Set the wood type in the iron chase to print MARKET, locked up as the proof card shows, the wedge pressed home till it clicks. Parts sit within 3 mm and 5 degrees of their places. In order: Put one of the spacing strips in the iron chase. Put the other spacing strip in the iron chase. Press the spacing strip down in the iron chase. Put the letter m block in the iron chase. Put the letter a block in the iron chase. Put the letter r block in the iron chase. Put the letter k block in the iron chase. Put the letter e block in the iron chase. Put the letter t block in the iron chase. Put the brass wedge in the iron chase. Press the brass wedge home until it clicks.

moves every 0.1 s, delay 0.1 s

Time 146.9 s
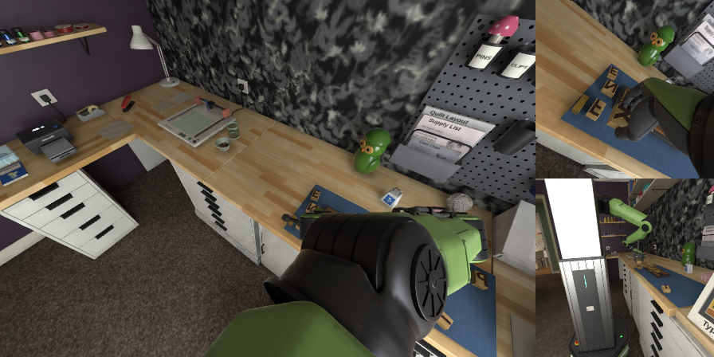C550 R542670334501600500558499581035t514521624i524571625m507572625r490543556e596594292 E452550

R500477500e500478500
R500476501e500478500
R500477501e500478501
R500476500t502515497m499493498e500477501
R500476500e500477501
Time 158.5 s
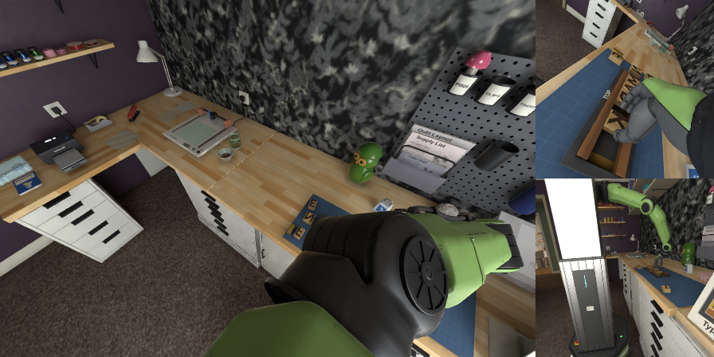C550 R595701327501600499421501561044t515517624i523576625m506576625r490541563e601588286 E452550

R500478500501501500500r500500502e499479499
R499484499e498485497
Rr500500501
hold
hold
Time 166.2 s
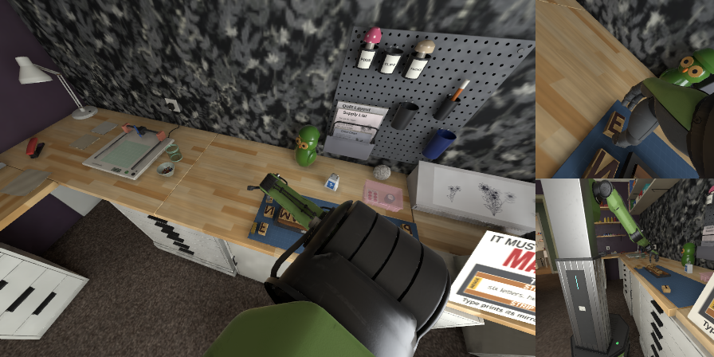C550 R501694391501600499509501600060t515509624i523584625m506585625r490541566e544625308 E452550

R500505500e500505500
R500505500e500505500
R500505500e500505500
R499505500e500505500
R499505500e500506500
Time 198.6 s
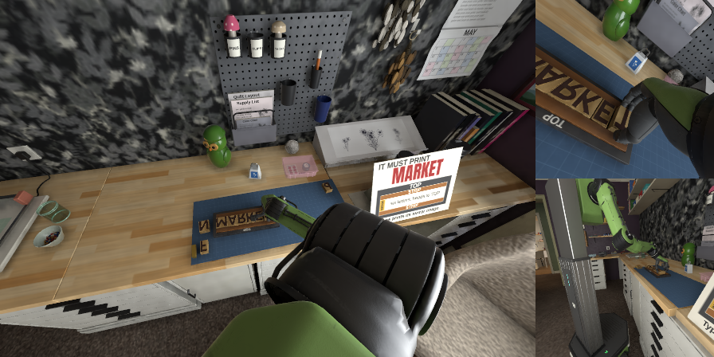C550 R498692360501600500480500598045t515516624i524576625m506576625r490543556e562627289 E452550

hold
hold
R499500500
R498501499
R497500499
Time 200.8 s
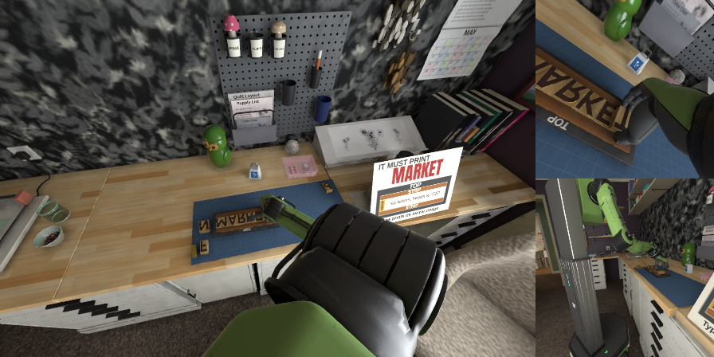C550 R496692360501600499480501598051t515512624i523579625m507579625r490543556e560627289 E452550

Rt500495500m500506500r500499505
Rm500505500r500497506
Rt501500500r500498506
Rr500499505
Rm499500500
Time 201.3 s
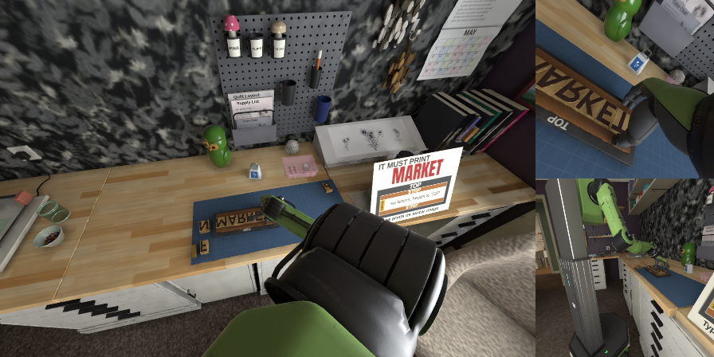C550 R496692360501600499480501598062t515508624i523585625m507585625r490540564e560627289 E452550

Rr500500502
hold
Rr500500501
hold
R500498500
R500492500e501492500
R500484500e500484500
R500480500e500479500
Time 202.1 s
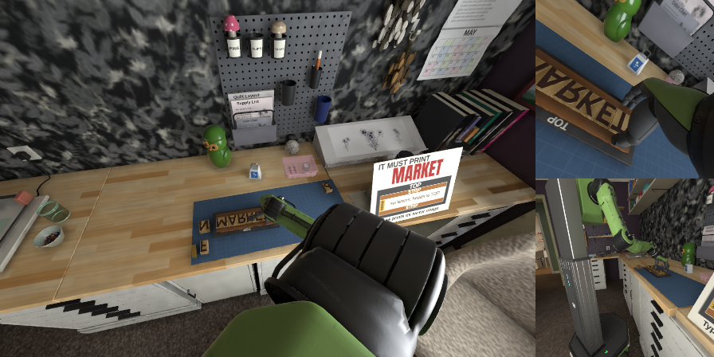C550 R496692360501600499480501598062t515508624i523585625m506585625r490540566e560626289 E452550

R500482500e500481500
R500489500e500487500
hold
hold
hold
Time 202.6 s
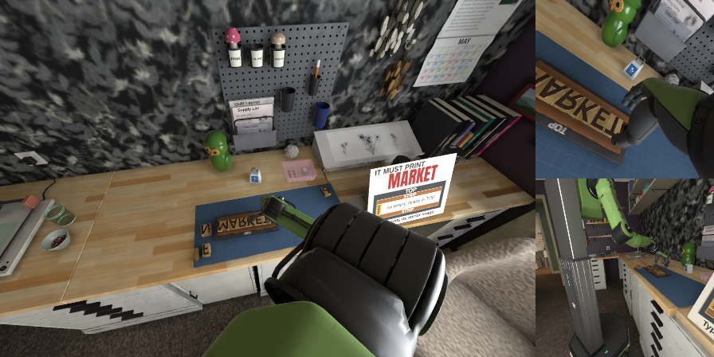C550 R496692360501600499480501598062t515508624i523585625m506585625r490540566e560627289 E452550

hold
hold
Rt500498501i500503501m500495499
Rt500492501i497510501m499478490
Rt500485500i494516500m499465472
Rt500483498i494516497m500467457
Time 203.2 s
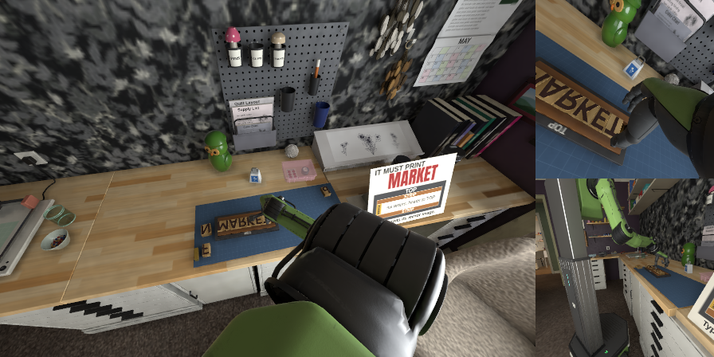C550 R496692360501600499480501598064t515499625i520596626m505562613r490540566e560627289 E452550

Ri495510498m501481466
Rm501494482
Rm501498493
Rm500500495
Rm500500496 B500500501
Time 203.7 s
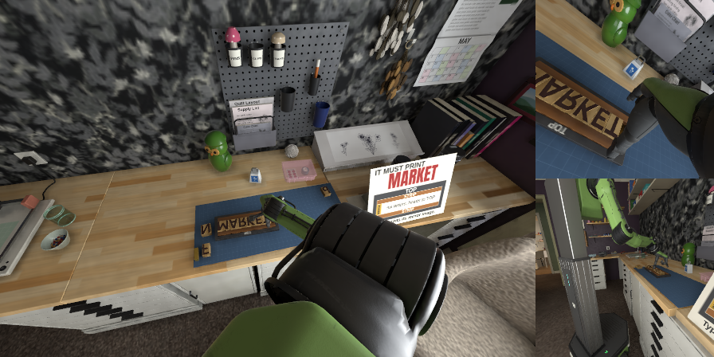C550 R496692360501600499480501598071t515488623i516604624m506543577r490540566e560627289 E452550

B500500506
B500500515
B500500526
R498500500500500500500 B500500537
B500500547
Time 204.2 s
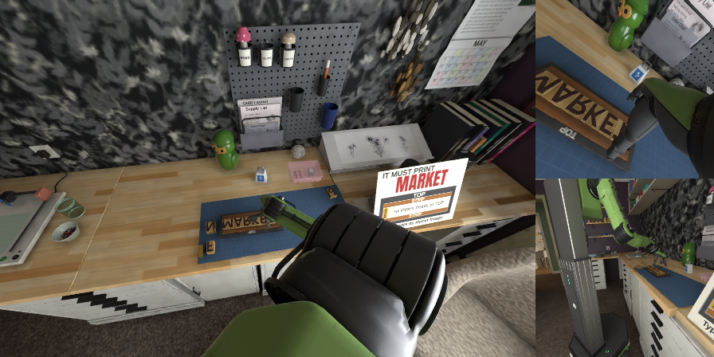C550 R496692360501600499480501598071t515488623i515604624m506543575r490540566e560627289 E452550

B500500556
B500500563
R499499499 B500500569
B500500574
B500500578
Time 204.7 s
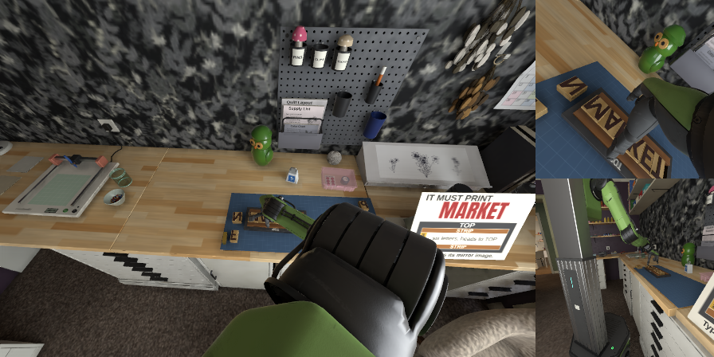C550 R496692360501600499480501598071t515488623i515604624m506543575r490540566e560628289 E452550

R499500500 B500500581
B500500582
B500500581
B500500578
B500500575
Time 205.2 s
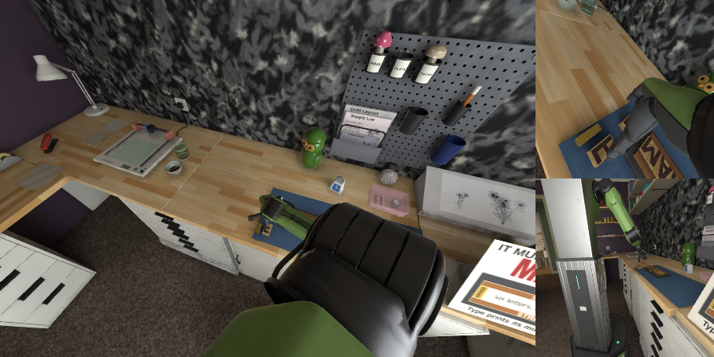C550 R496692360501600499480501598071t515488623i515604624m506543575r490540566e560628289 E452550

B500500569
B500500562
R501500500 B500500555
B500500546
B500500536
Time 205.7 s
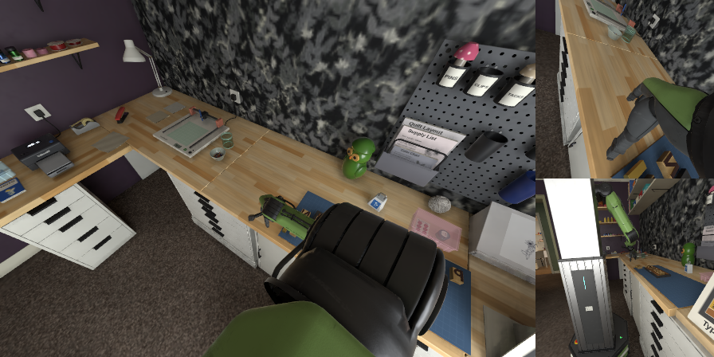C550 R496692360501600499480501598071t515488623i515604624m506543575r490540566e560628289 E452550

B500500525
R501500499 B500500515
R502500499
R501500500
hold
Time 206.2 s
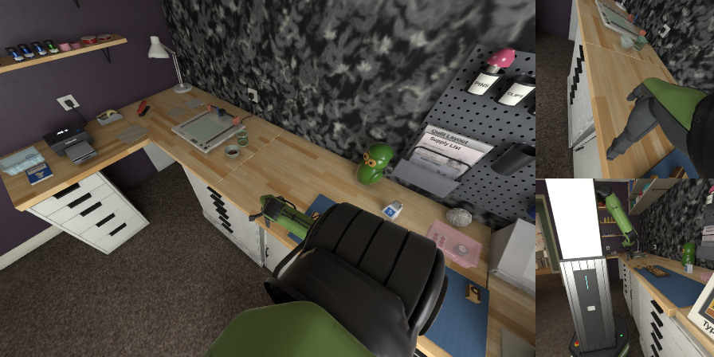C550 R496692360501600499480501598071t515488623i515604624m506543575r490540566e560627289 E452550

hold
R505498499499503500500t500502501i500497501
R510496498499506500500t500510501i500489501
R517494496498509500500t500512501i500488501
R521493494498512500500t500513501i500489500
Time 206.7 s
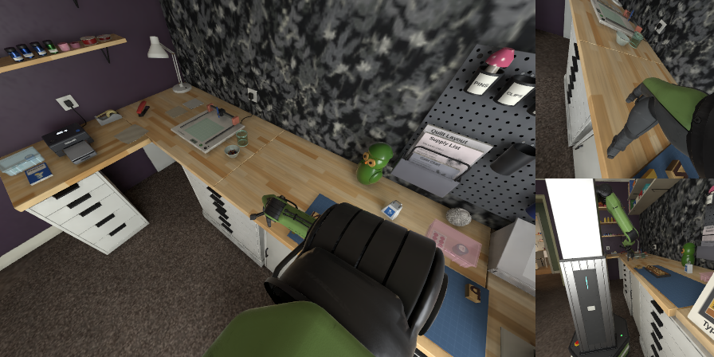C550 R500691360501600498488502599059t515495624i516594626m506543575r490540566e563626290 E452550

R523491493498514500500i500497500
R522491494499514500500i500496500
R520491494499514500500t500503498i500496500
R519491494499514499500t500501499
R519491493499513499500t500503500
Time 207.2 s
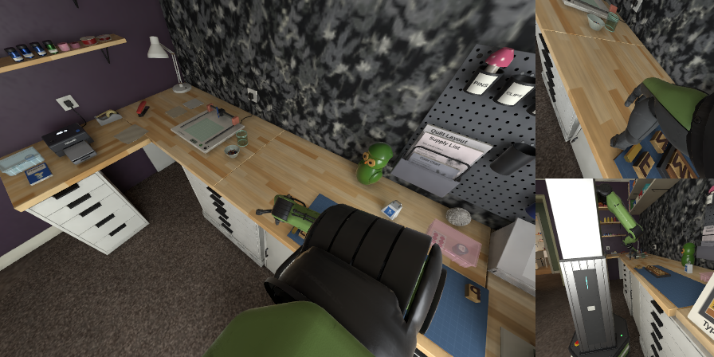C550 R513685357500600495516505599044t515506624i516586626m506543575r490540566e572620291 E452550

R519492492500513499500i500498500
R519494492500514500500t500507500i500493500m500500498r500500498
R518493493500514499500t500501500i500499500m500501500r500501500
R518493493501514499500t500507500i500494500m500500499r500500499
R519493493501514499500t500498500i500504500m500500501r500500501
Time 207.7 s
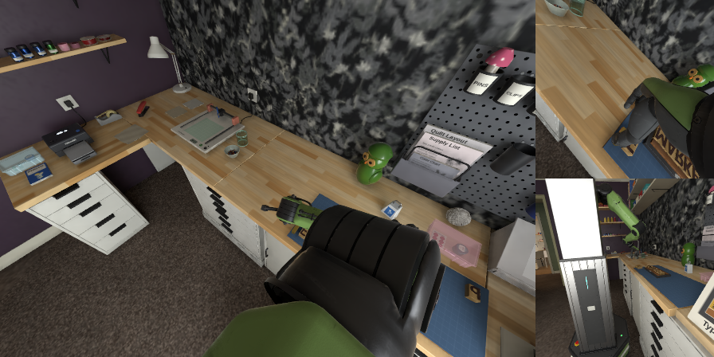C550 R522682354499600496538504592038t515510625i516582626m506544574r490540565e578616291 E452550

R519493493502513498500
R518493493502513498500
R515494494502511499500
R510496496501508499500
R505498498
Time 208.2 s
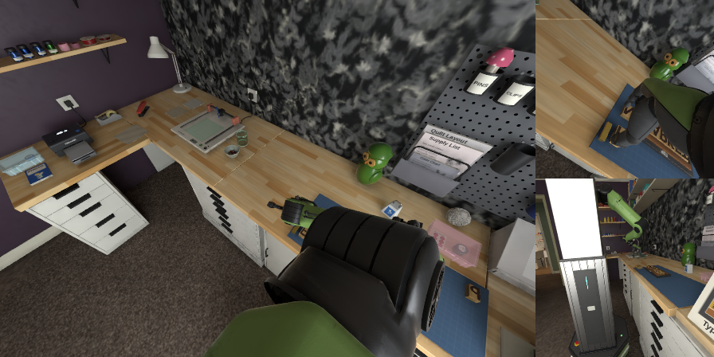C550 R531679351500600499557501582041t515508625i516586626m506543574r490540566e582612292 E452550

hold
R500500500500500500500
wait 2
R500505499e500505500
R500513499e500513500
R500521500e500520500
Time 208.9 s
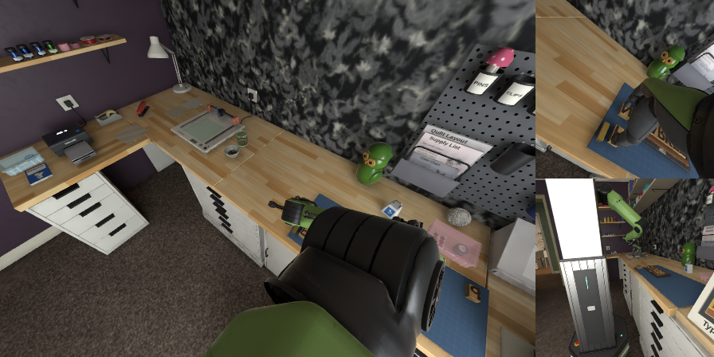C550 R532679351501600499558500582041t515508625i516586626m506543574r490540566e582613292 E452550

R499525500e499524499
R499527500e498525498
R499526500e499524499
R500521499e500522500
R500513499e501517502
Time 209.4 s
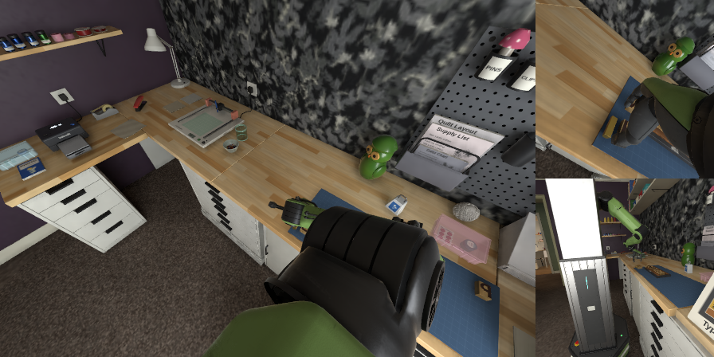C550 R532679351500600499558501582041t515508625i516586626m506543574r490540566e582612292 E452550

hold
hold
hold
R500500500
hold
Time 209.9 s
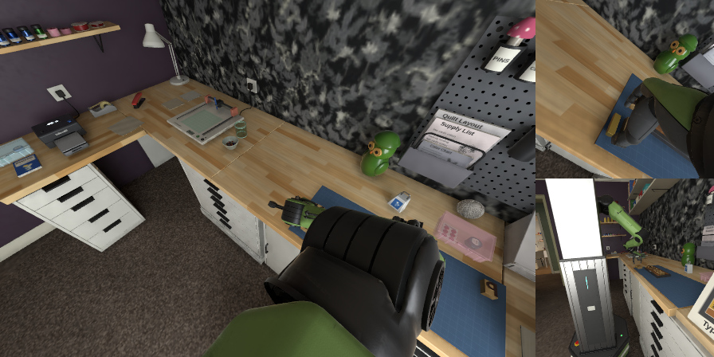C550 R532678351501600499558500582041t515508625i516586626m506543574r490540566e582612292 E452550

hold
R499500500
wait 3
R500502501
R500507500e500508500
R500515500e500516500
R500520500e500521500
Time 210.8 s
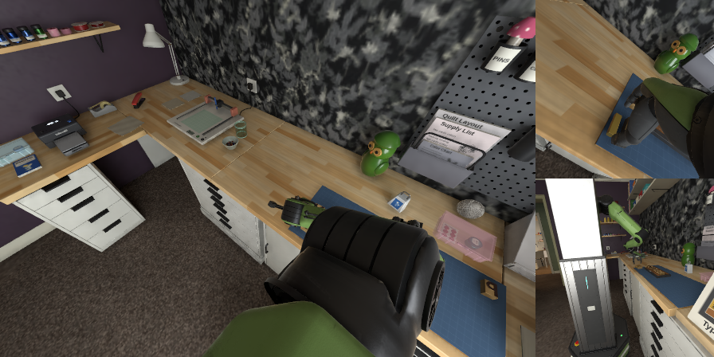C550 R532679351501600499558501582041t515508625i516586626m506543574r490540566e582612292 E452550

R500519500e500520500
R499513500e500514500
hold
hold
hold
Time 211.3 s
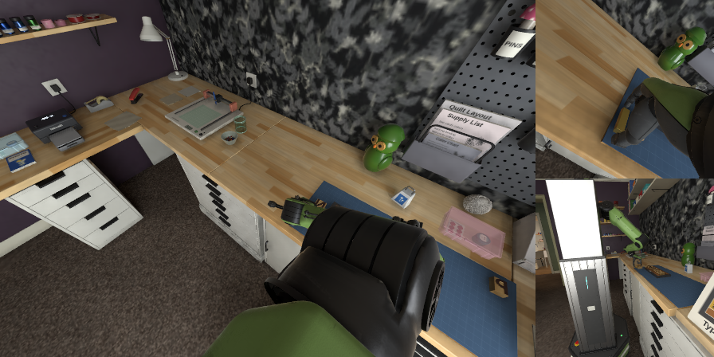C550 R531678351501600499558500582041t515508625i516586626m506543574r490540566e582612292 E452550

hold
Rt500502500i500499500
Rt500505500i500496500
hold
Rt500504500i500496500
Rt500503500i500496500
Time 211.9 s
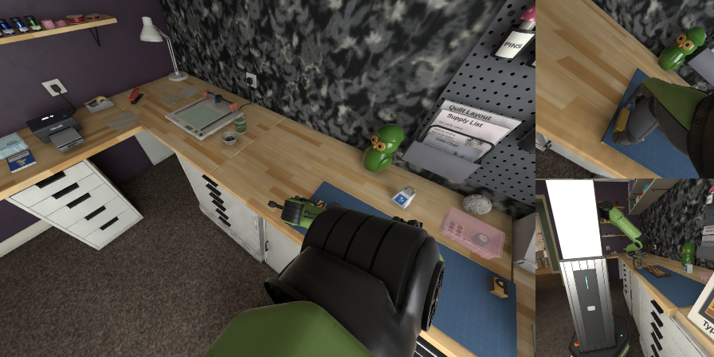C550 R531679351501600499558501582035t515513625i516582626m506543574r490540566e582612292 E452550

Rt500503500i500495500
Rt500503500i500495500
Rt500504500i500495500
Rt500504500i500499500
Rt500501500i500498500
Rt500507499i500491499m500500498r500500499
Rt501514498i501484497m500500497r500500497
Rt501517497i502482496m500500497
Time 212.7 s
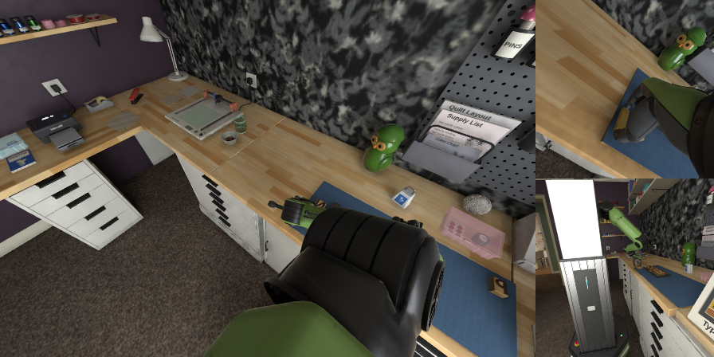C550 R531679351501600499558501582027t515517625i515576626m506544573r490540565e582612292 E452550

Rm500500497r500500497
Rt501519496i502481496m500500497r500500497
Rm500500497
Rm500500497r500500497
hold
R500497499m500500497r500501497
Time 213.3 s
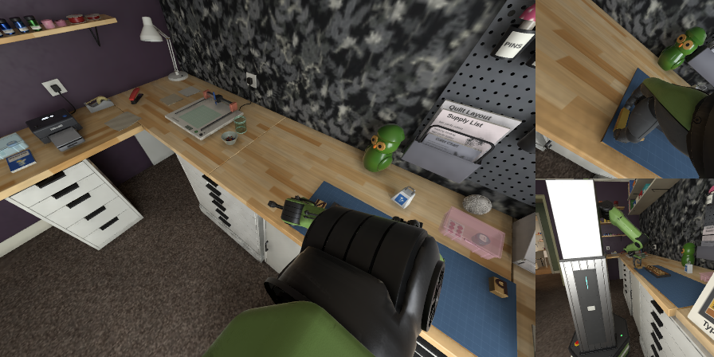C550 R532679351501600499558501582027t515518624i515575625m506544567r490540559e582612292 E452550

R500491499e500492500
R500484500m500500497r500501498e500484500
R500477500e500478501
R500472500e501476502
R500472500m500501499r500501499e501475502
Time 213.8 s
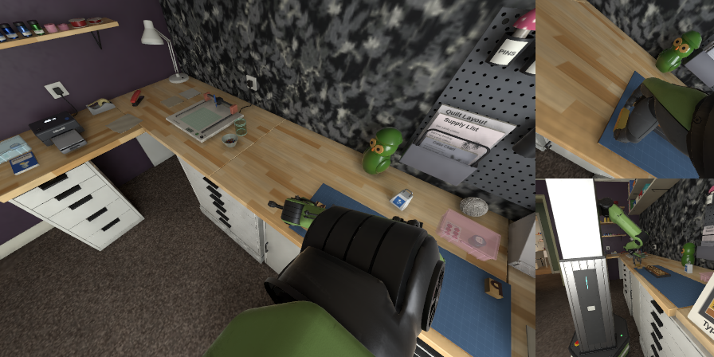C550 R531678351501600499558500582027t515518624i515575625m506544564r490542557e582610292 E452550

R500474500e501476501
R501476500e501477501
R501477500e500478500
R500476500e500477501
R500476500e500478500
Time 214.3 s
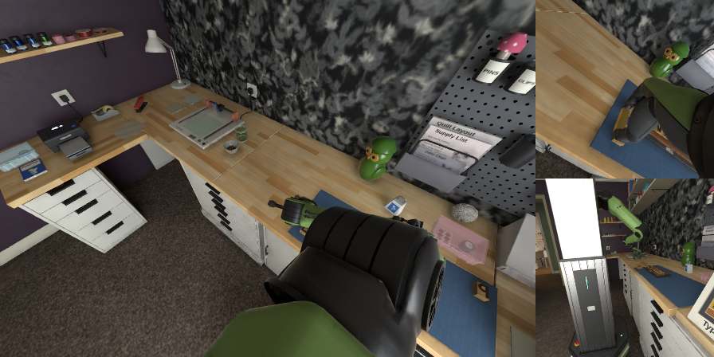C550 R532677351501600499558500582027t515518624i515575625m506545563r490542556e582610292 E452550

R500477501e500478500
R500478500e500478500
R500480500e499479499
R500485500e499482499
R500492500e499491499
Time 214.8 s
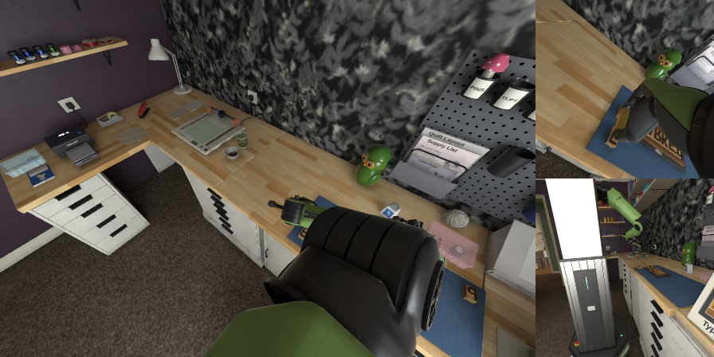C550 R532678351501600499558500582027t515518624i515575625m506545563r490542556e582611292 E452550

hold
hold
R500499499
B500500494
B500500483
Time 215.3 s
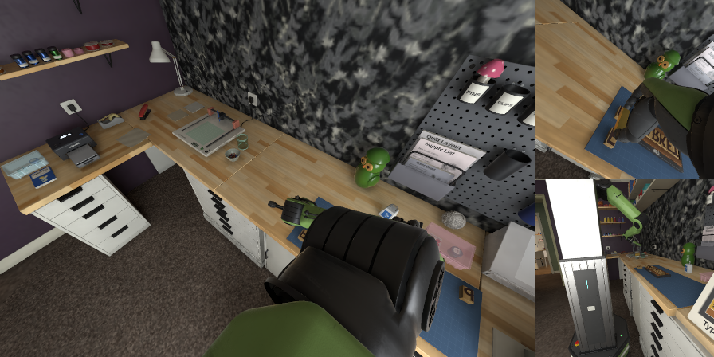C550 R532679351501600499558500582027t515518624i515575625m506545563r490542556e582612291 E452550

B500500470
B500500459
R501499500 B500500450
R501499499 B500500442
B500500435
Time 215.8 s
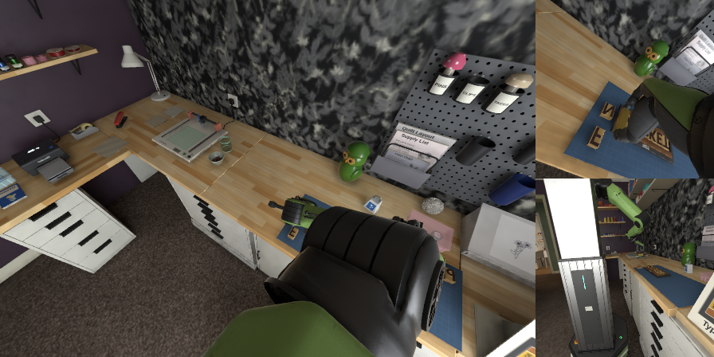C550 R532679351501600499558500582027t515518624i515575625m506545563r490542556e584612290 E452550

R500500499500501500500 B500500428
B500500423
B500500421
R501499500 B500500419
B500500420
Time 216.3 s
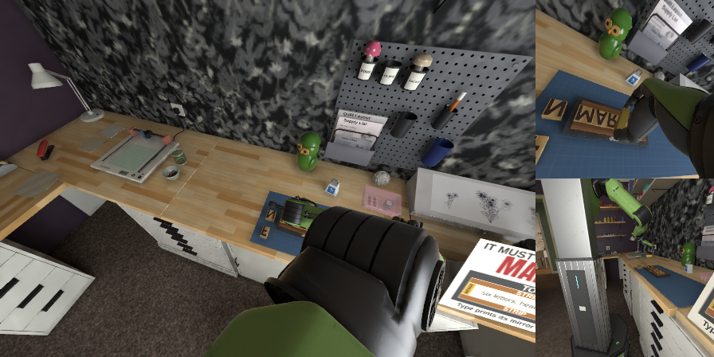C550 R532679351501600499558500581027t515518624i515575625m506545563r490542556e584612290 E452550

B500500421
B500500425
B500500429
R499499500 B500500436
B500500443
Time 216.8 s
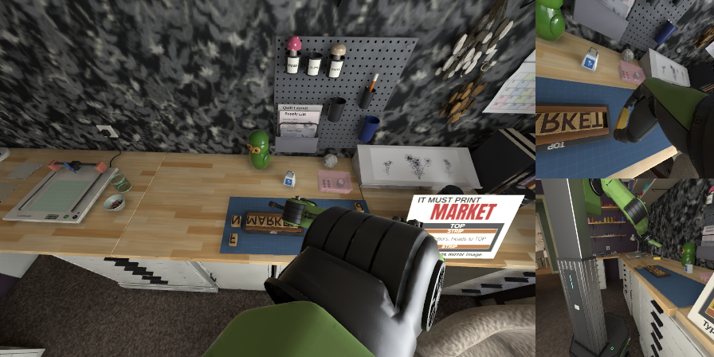C550 R532679351501600499558500581027t515518624i515575625m506545563r490542556e584612290 E452550

B500500452
B500500462
R499499500 B500500473
B500500484
R498499500500499500500
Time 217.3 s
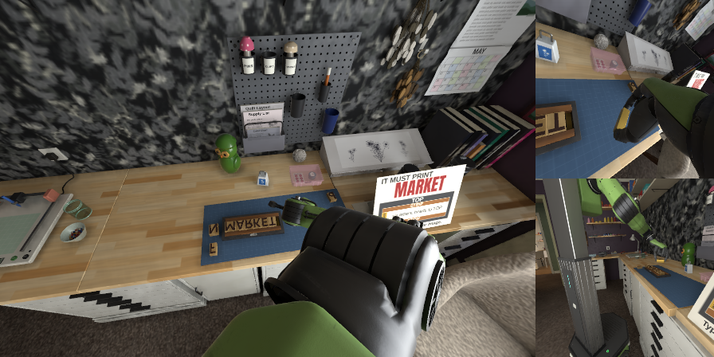C550 R532679351501600499558500581027t515518624i515575625m506545563r490542556e582612292 E452550

hold
hold
hold
hold
R498502501500498500500
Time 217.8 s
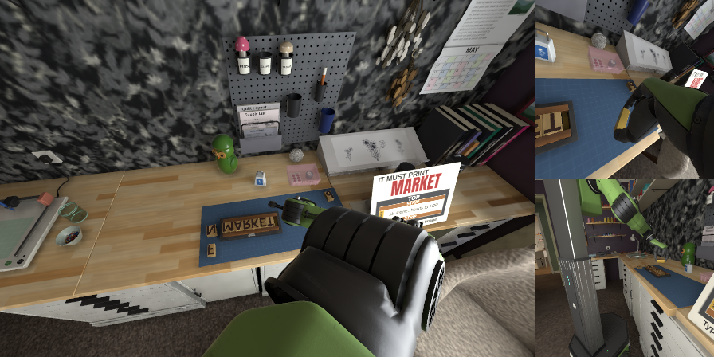C550 R532679351501600499557500582027t515518624i515575625m506545563r490542556e582612292 E452550

R495504502499495500500
R492506504498492501500
R489508506498490501500
R488509508499488501500
R489510508499488501500
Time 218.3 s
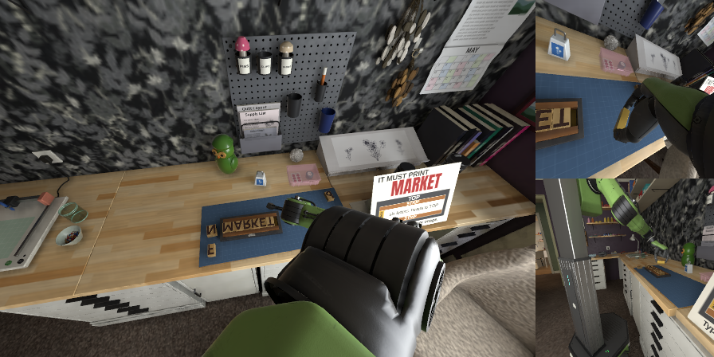C550 R527682353500600497544503590027t515518624i515575625m506545563r490542556e580614292 E452550

R489510507499488501500
R488510507499488501500
R487509507500488501500
R488509507500489501500
R489510507500489500500
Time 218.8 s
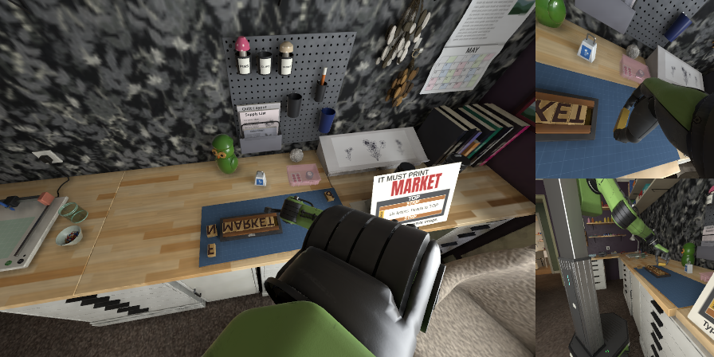C550 R521688357500600495524505597027t515518624i515575625m506545563r490542556e576617291 E452550

R489510507500489500500
R488510507501488500500
R487510507501488501500
R487510505501488500500
R488510505501489500500
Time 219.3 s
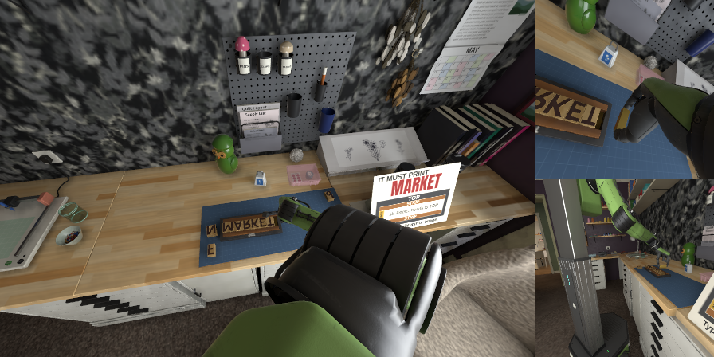C550 R514694360501600496502504600027t515518624i515575625m506545563r490542556e571621290 E452550

R487510505502489500500
R486511504502489501500
R488509504502491500500
R493506502501493500500
R496502501
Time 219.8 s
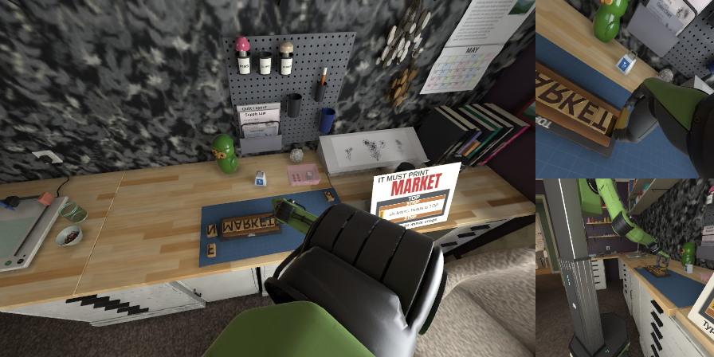C550 R508699362501600499485501599027t515518624i515575625m506545563r490542556e566624289 E452550

hold
R500500500
R501500500500500500500
R500500500
R500504499e501504500
R500510499e501511500
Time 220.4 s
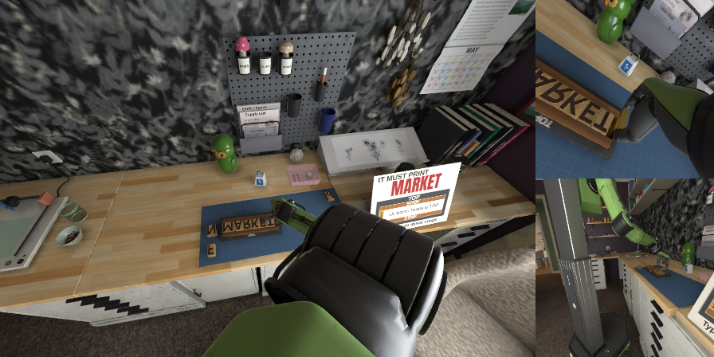C550 R508699362501600500484501599027t515518624i515575625m506545563r490542556e566625289 E452550

R500514499e501515500
R499511500e501512500
hold
R500500500
hold
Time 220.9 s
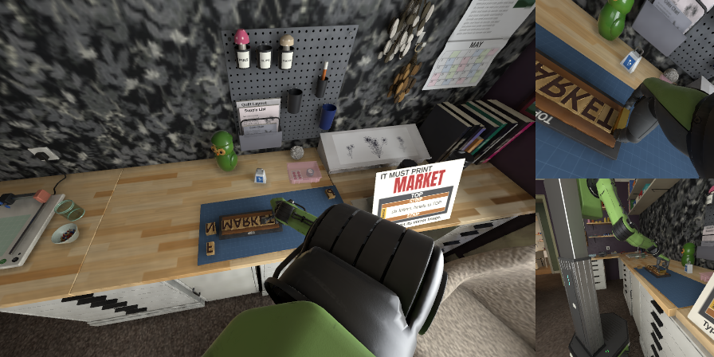C550 R507699362501600500484501599027t515518624i515575625m506545563r490542556e566625289 E452550

hold
R501499500
R502499500
hold
hold
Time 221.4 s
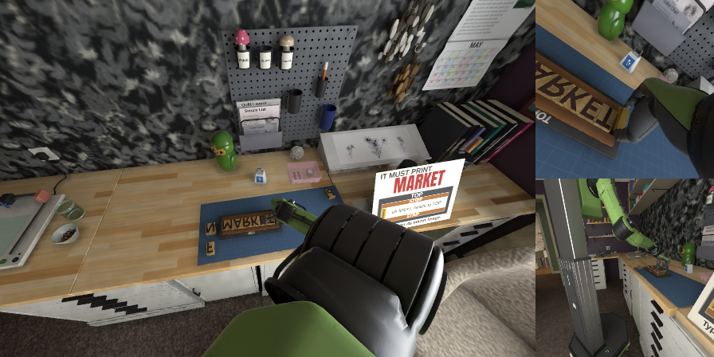C550 R508699362501600500484500599027t515518624i515575625m506545563r490542556e566624289 E452550

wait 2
R500500500
R500501500
R500503500e501503500
R500504499e501505500
R500504499e501505500
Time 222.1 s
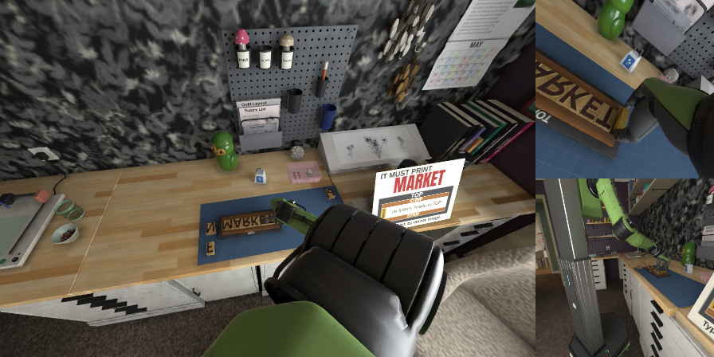C550 R508699362501600500484500599027t515518624i515575625m506545563r490542556e566624289 E452550

R500503500e501504500
R500503500e500504500
R500503500e500504500
R499503500e500504500
Re500503500
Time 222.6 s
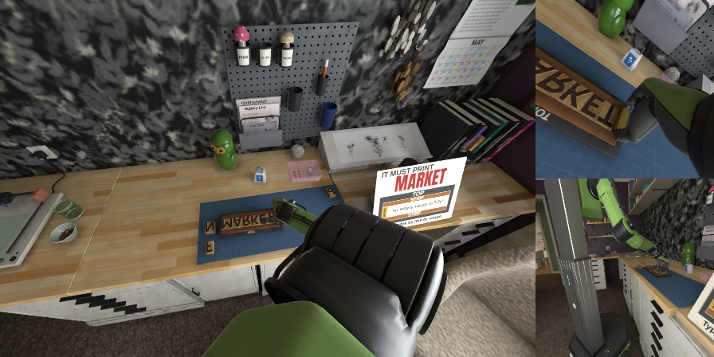C550 R508699362501600500484500599027t515518624i515575625m506545563r490542556e566624289 E452550

R500501500
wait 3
Rt500510498i501490498
Rt500501500i500499500
Rt500499500i500501500
Rt500498500i500503500
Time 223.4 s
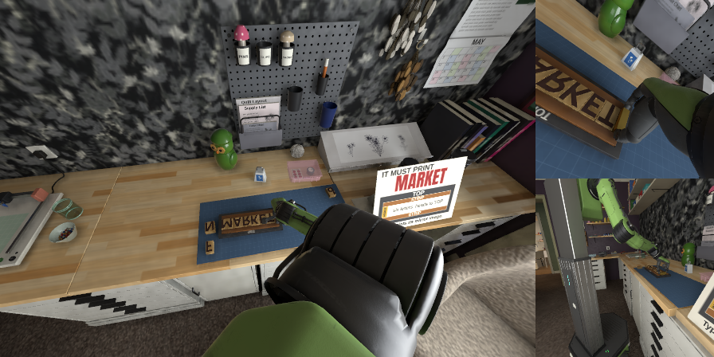C550 R508700362501600500484500599029t515516624i515576626m506545563r490542556e566624289 E452550

Rt500497500i500503500
Rt500494500i500506500m500499502r500499502
Rm500499506r500499505
Rt500497500m500498507r500499505
Rm500500506r500499506
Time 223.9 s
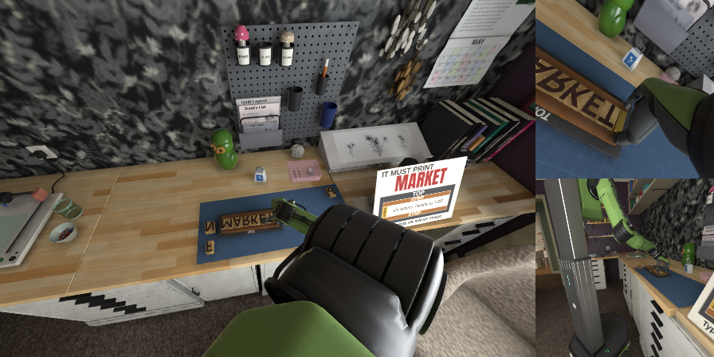C550 R508699362501600500484500599037t515510624i515582626m506543567r490541559e566624289 E452550

Rm500500505r500499505
Rm500501504r500499504
hold
hold
R500498500
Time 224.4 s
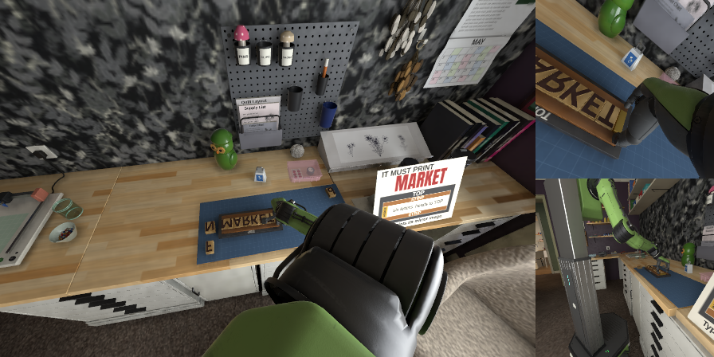C550 R508699362501600500484500599038t515510624i515583625m506544574r490540565e566624289 E452550

R500494500e501495500
R500490499e501490500
R500490500e500490500
hold
R499499500
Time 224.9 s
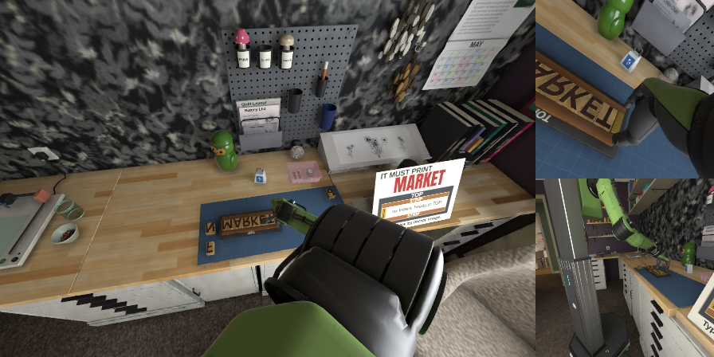C550 R508699362501600500484500599038t515510624i515583625m506544574r490540565e566624289 E452550

hold
hold
hold
Rt509504501i500506500m500500503r500500501
Rt536523497i502519497m499503521r500499510
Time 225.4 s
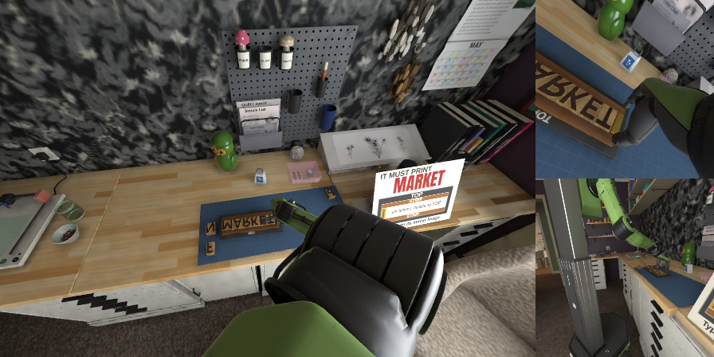C550 R508699362501600500484500599038t517511625i515584626m506544575r490540566e566624289 E452550

Rt553547483i506545484m497538549r498513539
Rt544566464i508546479m498591537r494559552
Rt509570454i509533481m499599506r493601521
Rt487551464i506514489m501566482r495586494
Rt488524482i503507493
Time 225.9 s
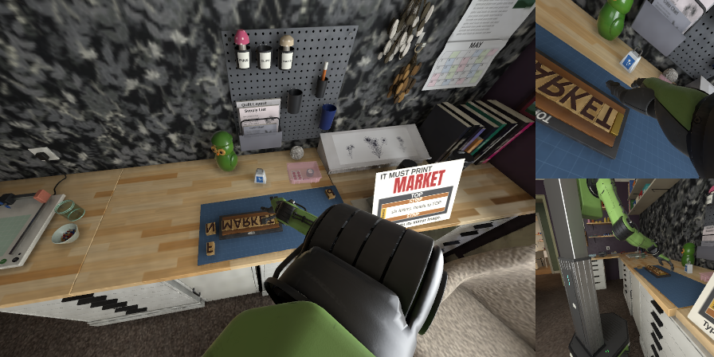C550 R508699362501600500484500599030t566595579i525637603m504643611r483631610e566624289 E452550

Rt493506497i499498502m500502498
Rt497491508i493473520m499469516r500487509
Rt491477513i490438528m500424511r503443518
Rt481464511i494420518m502405473r506409491
R500500500t470456499i498438504m502433455r506421458
